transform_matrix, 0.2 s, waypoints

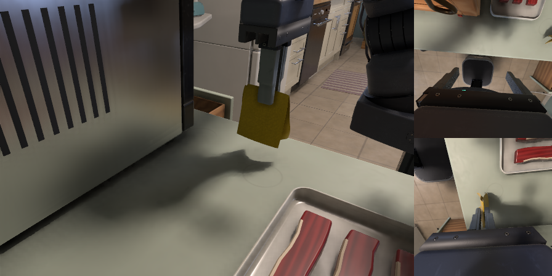R 533 -299 983, 0 0 -100, 100 -1 0, 8. L 444 -45 1054, 0 0 -100, 0 -100 0, 110. Camera 902 -153 1130, -72 -48 -49, -57 82 2
right matrix: 0.005 1.000 0.000 0.533 1.000 -0.005 0.004 -0.299 0.004 0.000 -1.000 0.983; gripper: 0.008
left matrix: 1.000 0.001 -0.002 0.444 0.001 -1.000 0.002 -0.045 -0.002 -0.002 -1.000 1.054; gripper: 0.110

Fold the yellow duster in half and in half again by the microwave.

right matrix: 0.371 0.929 0.001 0.533 0.929 -0.371 0.005 -0.299 0.005 -0.001 -1.000 0.983; gripper: 0.007
left matrix: 1.000 0.001 -0.001 0.443 0.001 -1.000 0.001 -0.045 -0.001 -0.001 -1.000 1.054
